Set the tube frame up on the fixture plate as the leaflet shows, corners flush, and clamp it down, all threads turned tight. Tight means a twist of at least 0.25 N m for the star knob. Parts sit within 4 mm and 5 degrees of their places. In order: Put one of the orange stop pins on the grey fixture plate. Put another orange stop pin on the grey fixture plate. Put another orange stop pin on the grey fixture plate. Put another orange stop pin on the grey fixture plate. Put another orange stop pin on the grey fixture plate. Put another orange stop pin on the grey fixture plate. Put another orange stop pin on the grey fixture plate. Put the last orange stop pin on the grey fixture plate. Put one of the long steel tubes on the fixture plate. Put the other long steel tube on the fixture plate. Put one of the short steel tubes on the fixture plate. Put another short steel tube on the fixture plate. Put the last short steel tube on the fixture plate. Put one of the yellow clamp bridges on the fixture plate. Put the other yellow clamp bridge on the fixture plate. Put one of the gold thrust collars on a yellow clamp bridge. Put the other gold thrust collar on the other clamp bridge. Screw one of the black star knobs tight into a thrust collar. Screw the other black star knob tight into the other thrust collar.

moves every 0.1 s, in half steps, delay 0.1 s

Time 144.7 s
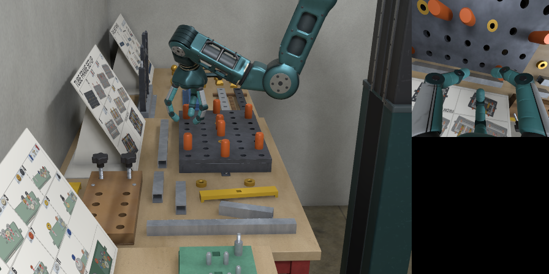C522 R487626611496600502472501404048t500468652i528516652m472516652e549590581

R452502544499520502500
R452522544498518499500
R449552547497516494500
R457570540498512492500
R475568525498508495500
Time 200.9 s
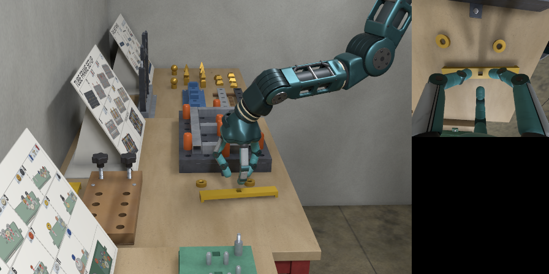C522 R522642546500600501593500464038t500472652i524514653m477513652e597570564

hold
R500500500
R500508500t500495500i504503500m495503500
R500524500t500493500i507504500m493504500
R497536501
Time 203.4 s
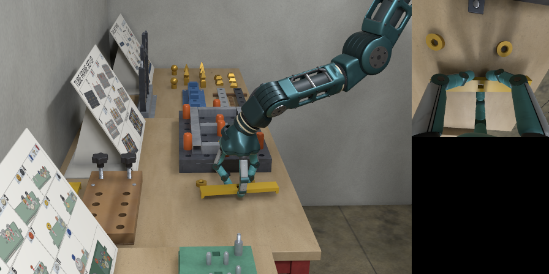C522 R521647546500600500594500465033t500478650i518511650m473515653e596569564

R496398539498504499500
R494410556498506499500
R492438567498508499500
R492466564
R494486556498504499500
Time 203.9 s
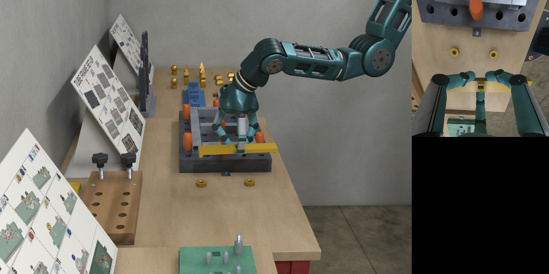C522 R520625557500600499592500461031t500480650i517510650m473516653e600572569

R492494546
R493498558
R492498576499502502500
R489496597497502501500
R486496614496502500500
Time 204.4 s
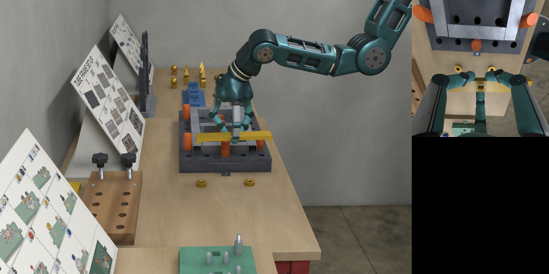C522 R518624573500600498591499459031t500480650i517510649m473516653e599572575

R484496622496502500500
R484498622497502501500
R487504612497504501500
R489512597497506501500
R494524568
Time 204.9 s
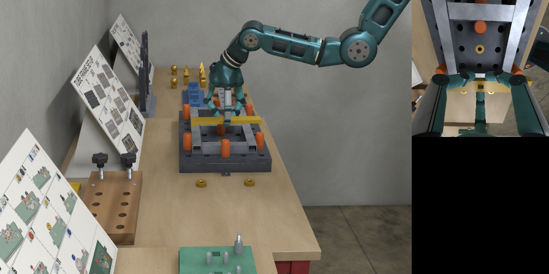C522 R514624603500600494590497457030t500480650i517510649m473516653e595570586

R496530539500504500500
R498522515
hold
hold
hold
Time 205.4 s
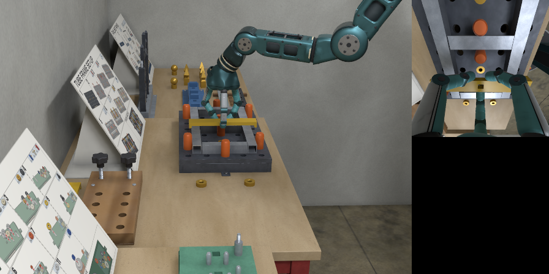C522 R513630613500600494589497454030t500480650i517510649m473516653e592568591

hold
hold
R501516503499498502500
R501534503
R503538504
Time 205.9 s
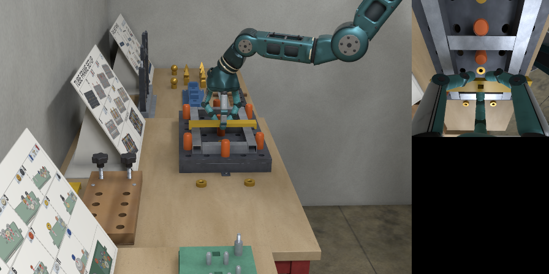C522 R513633613500600494589497455030t500480650i517510649m473516653e592568591

R500526500499500502500
R500512500
hold
hold
R502502501
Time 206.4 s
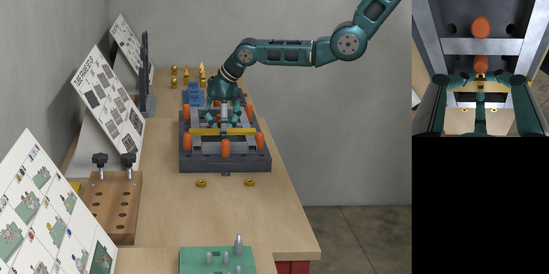C522 R513638613499600493589498455030t500480650i517510649m473516653e592568591

Rt500501499i495497497m516491493
Rt500492502i506503502m505497498
R501500498t500485503i513508503m497502499
R501498498t500485503i515508503m496502500
R501492498t500490501i513508502m496503499
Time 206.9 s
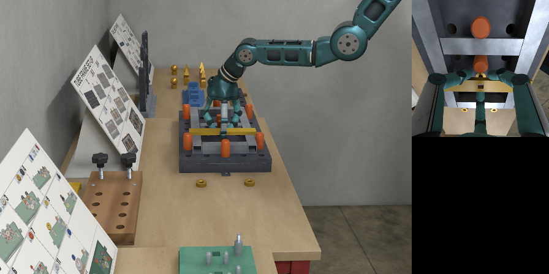C522 R513638613499600493589498455044t500470652i524514651m472516652e592568591

R501470498t500497500i506503501m497501500
R502450492i501501500
R510442466500496500500i499499500
R517446436500494500500
R522464420503494499500
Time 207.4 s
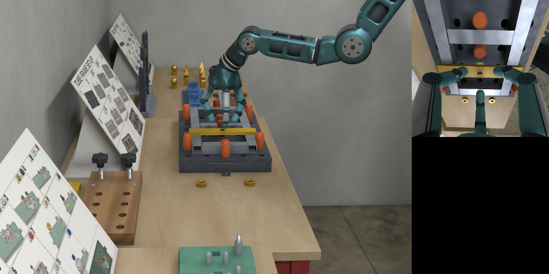C522 R514628609499600493590498456056t500464652i532518653m469518652e594569590

R520482419503496499500
R517494434
R514500446500498500500
R517502436501498498500
R522502416503498499500
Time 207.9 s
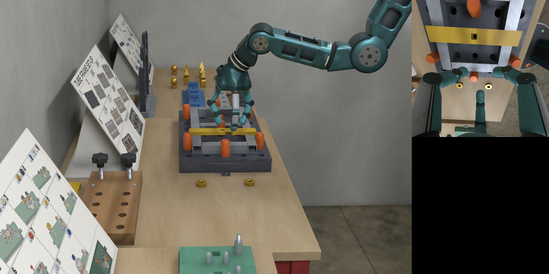C522 R519624591499600495591499459056t500464652i531518653m469518652e601573582

R526498396503498499500
R531500384503496499500
R530500381503496499500
R530500381503494499500
R531500384503492499500
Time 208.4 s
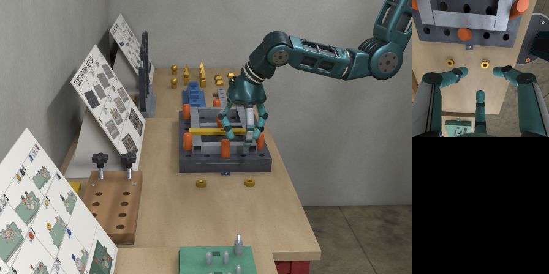C522 R526624563499600498592500461056t500464652i531518653m469518652e606575574

R528500389503490499500
R525500406501490498500
R518500427500490500500
R511500460
R503500486498498499500
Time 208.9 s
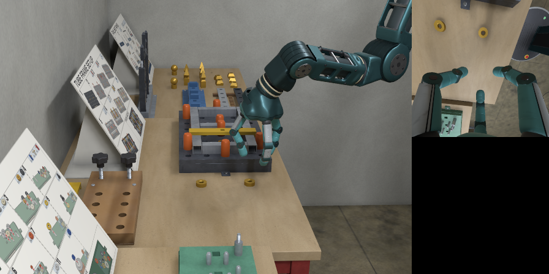C522 R532624540499600501595501469056t500464652i531518653m469518652e607574566

hold
hold
hold
hold
B502500500
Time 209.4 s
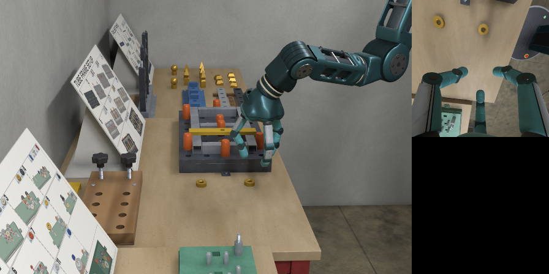C522 R533624539500600500595500469056t500464652i531518653m469518652e607574565

B509500500
B519500500
B530500500
B540500500
B549500500
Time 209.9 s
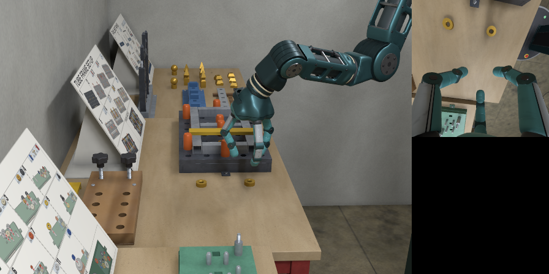C522 R525624538499600500595500469056t500464652i531518653m469518652e600574565

B556500500
B562500500
B566500500
B569500500
B571500500
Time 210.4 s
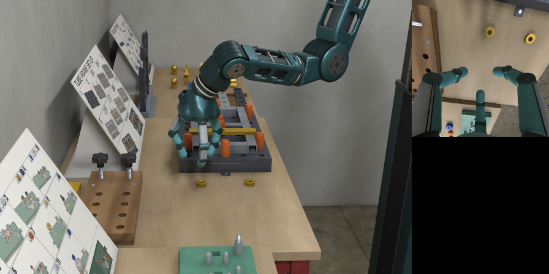C522 R493624537500600500595500469056t500464652i531518653m469518652e571574564

B571500500
B569500500
B566500500
B561500500
B555500500
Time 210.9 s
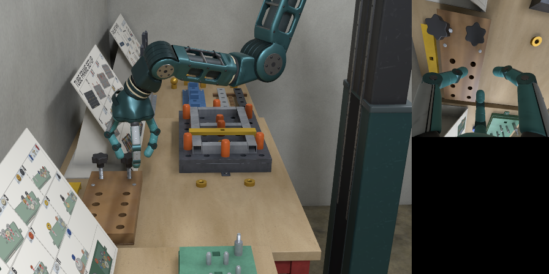C522 R460624536500600500595500469056t500464652i531518653m469518652e534574562

B548500500
B540500500
B530500500
B520500500
hold
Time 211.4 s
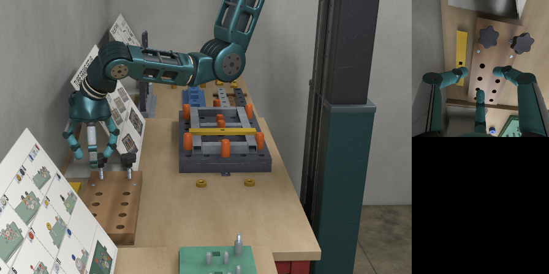C522 R435625535500600500595500469056t500464652i531518653m469518652e511574561

hold
hold
hold
hold
hold
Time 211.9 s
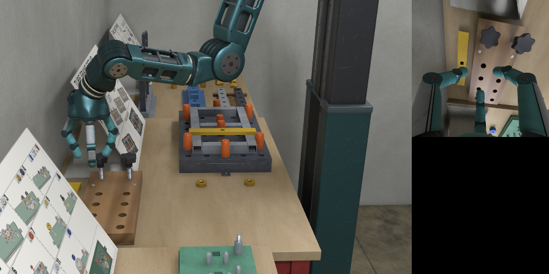C522 R435624535500600500595500469056t500464652i531518653m469518652e509574561

hold
hold
hold
R490516497501490503500t500501500i498499500m501499500
R475538491502478505500t500502499i497498499m503498499
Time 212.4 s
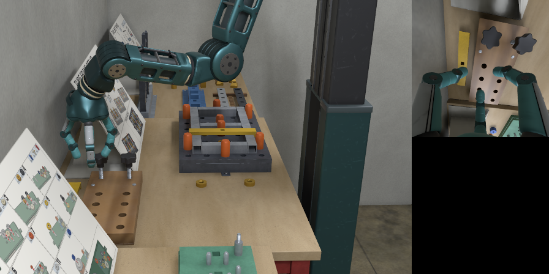C522 R435624534500600500595500470056t500464652i531518653m469518652e509574561

R462562486502466508500t500509498i488493497m512493497
R457572483501460510500t500500501i499500500m501500500
R465566485501462510500t500506499i491495498m508495498
R477550487500470509500t500498501i504502501m496502501
R490528494499484506500m497502501
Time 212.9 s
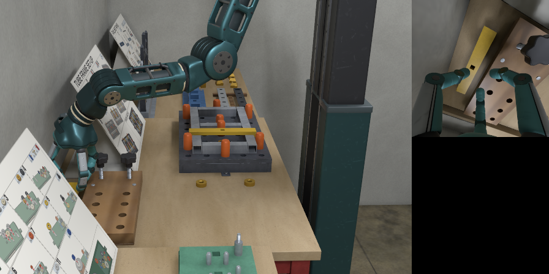C522 R425640531493600501600507500040t500470652i524514651m476514651e505572560

R497510498
hold
hold
R489518499
R480538498
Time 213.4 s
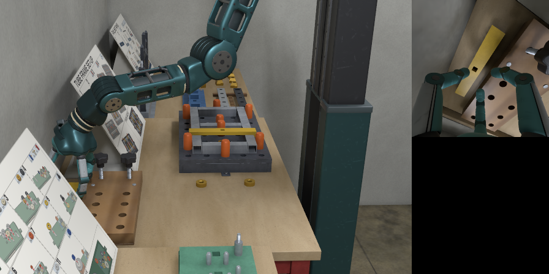C522 R424642530491600500600509504048t500468652i528516652m472516652e505572560

R484546500
R493542501
R500526500
R504516500i501501501
hold
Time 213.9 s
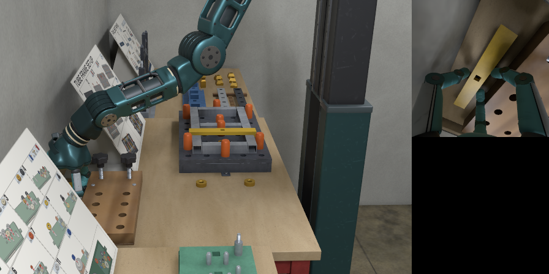C522 R421651530491600500599509504047t500468652i527516652m472516652e498569558

R508506502500500500500m499500501
Ri502501501
hold
R507506504t500502500i499499500m502499500
Rt500508500i493496500m507496500
Rt500512500i490494500m511494500
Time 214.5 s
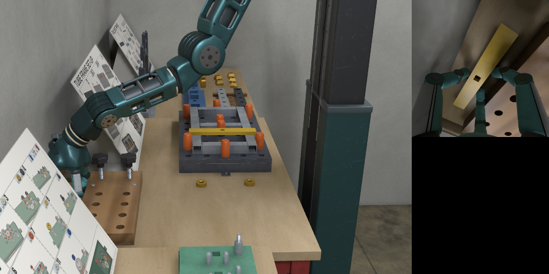C522 R421651530491600499599509505047t500468652i527516653m472516653e498569558

Rt500503500i492496500m508495500
Rt500505498i494497497m506497497
Rt500511494i488493492m512493492
Rt500517493i484491490m517490490
Rm515491491
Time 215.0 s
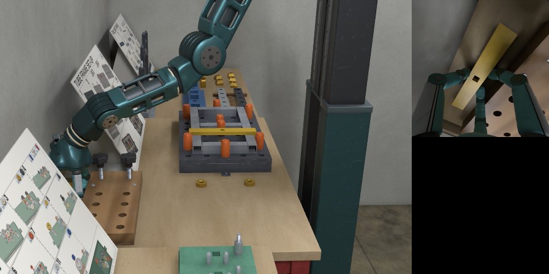C522 R421651530491600500599509505035t500470653i521512652m479512652e498569558

Rt500519493i485491493m515491492
R502498501m514492493
R502492501
R500472500
R502450497
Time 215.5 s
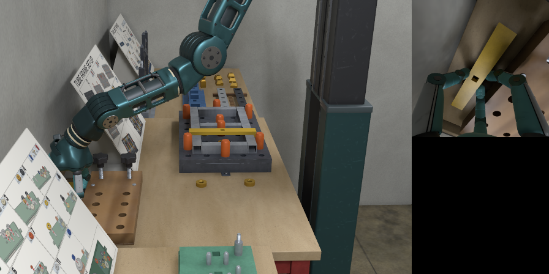C522 R422651530491600500599509505030t500469653i517510650m483510650e499569558

R514434483
R531428469
R533420470
R530412480500502500500
R536410509501506498500
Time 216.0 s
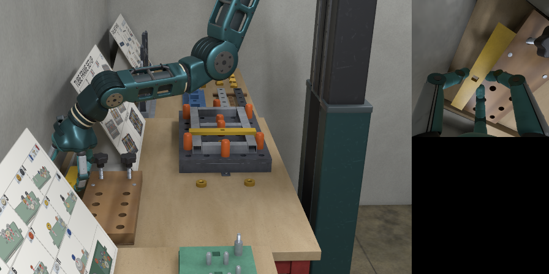C522 R427636526491600500599509504029t500469653i516509650m484509649e506573559

R549416535501508498500
R558438551499512497500
R558464551498512499500
R547484543501510498500
R534494533501508498500
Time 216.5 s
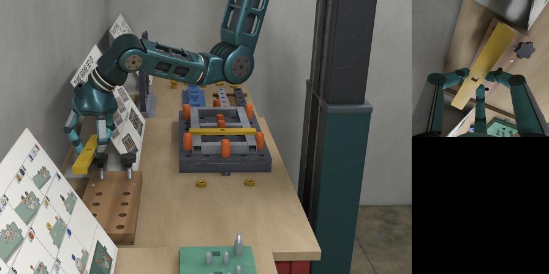C522 R439619533492600500600508497029t500468653i516509650m484509649e517576565

R529498535501510498500
R535500547501516498500
R544498573500526500500
R552496596500534500500
R550498611499542497500
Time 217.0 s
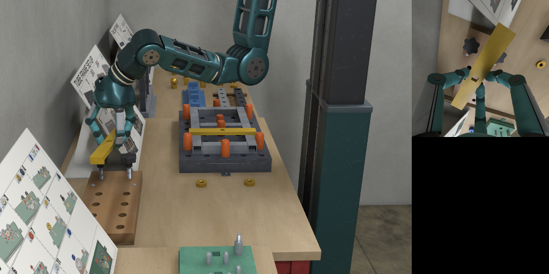C522 R449619545493600501598507483029t500468653i516509650m484509649e527578572

R546498618499548497500
R539498618501554498500
R536498616501556498500
R530498613503556499500
R530498613503556499500
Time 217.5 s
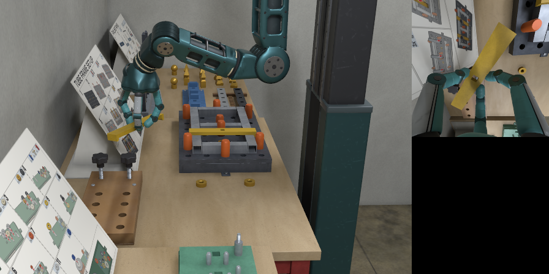C522 R460618575496600502582505443029t500468653i516509650m484509649e540579577

R527496611502556501500
R524496612502556501500
R521498613503556499500
R522498611503554499500
R518498602503548499500
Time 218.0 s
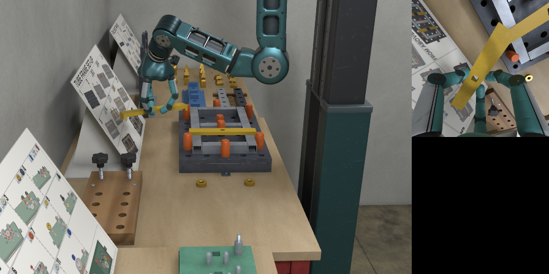C522 R467619604497600504545504411029t500468653i516509650m484509649e539579574

R516496589503540499500
R512496569503530499500
R507500552503522499500
R506510542503518499500
R506516538503516499500
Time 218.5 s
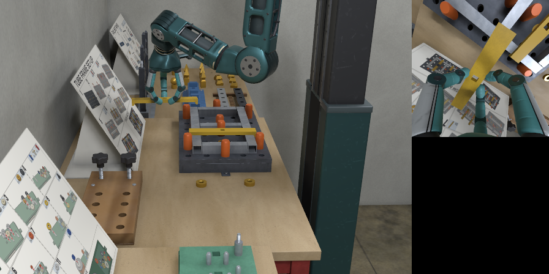C522 R471619625499600505513505401029t500468653i516509650m484509649e532579577

R505512524502510501500
R501502510502504501500
hold
hold
hold
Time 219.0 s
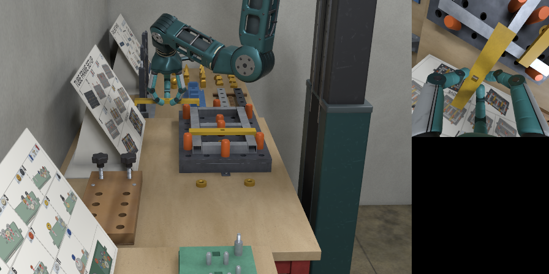C522 R472622631500600505505505400029t500468653i516509650m484509649e530579578

hold
B497500500
B487500500
B472500500
R507494499502500501500 B458500500
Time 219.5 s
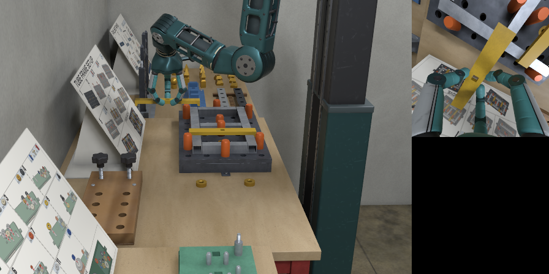C522 R473622630500600506505506400029t500468653i516509650m484509649e532579578

B448500500
B441500501
B436500501
B437500501
B442500500
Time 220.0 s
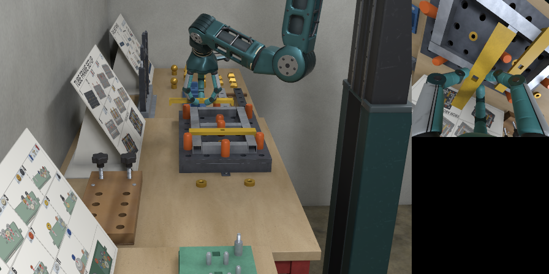C522 R501621632500600506505506400029t500468653i516509650m484509649e559579579

B450500500
B461500500
B475500500
B489500500
hold
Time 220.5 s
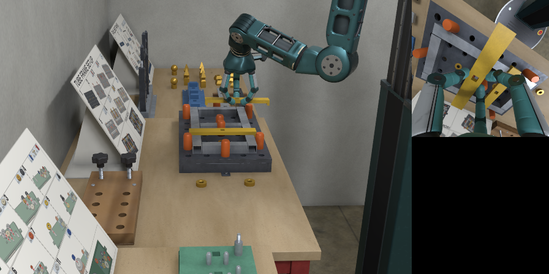C522 R525621632499600506505506400029t500468653i516509650m484509649e582579580

hold
hold
hold
hold
hold
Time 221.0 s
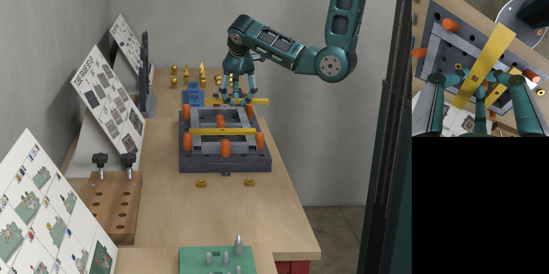C522 R524622632500600506505506400029t500468653i516509650m484509649e583579580

hold
hold
R485488510
R476480523
R462482538
